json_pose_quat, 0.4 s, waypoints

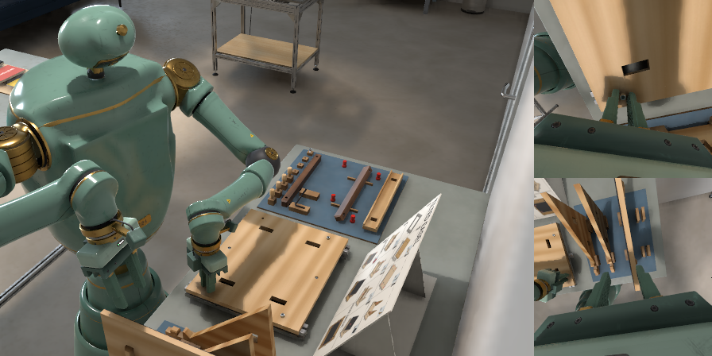R 472 -279 315, 26 5 -97, 27 -96 2, 45. L 375 4 50, -1 0 -100, 97 -25 -1, 16. Base. Camera 1084 -680 1037, -51 65 -56, 78 63 2
{"right": {"position": [0.472, -0.279, 0.315], "rotation": [0.007, -0.982, -0.135, -0.132], "gripper": 0.045}, "left": {"position": [0.375, 0.004, 0.050], "rotation": [0.001, -0.790, -0.613, 0.003], "gripper": 0.016}, "base": [0.000, 0.000, 0.000]}

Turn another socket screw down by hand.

{"left": {"position": [0.375, 0.005, 0.050], "rotation": [0.001, -0.624, -0.781, 0.003]}}
